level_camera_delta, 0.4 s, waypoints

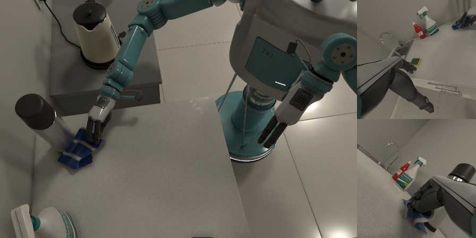R -241 801 308, -26 71 -65, -29 -70 -65, 0, tips 13 40 125, 22 49 125, 6 51 125. L 259 614 281, -2 100 1, 58 1 81, 96, tips 15 11 124, 21 -104 125, 4 -105 125. Camera 1749, 2 90 43, 100 -3 0

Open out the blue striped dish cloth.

R540440501500501501501t508541476i496473485m499486492 L485489490506505523467t500480501i500520501m500520500
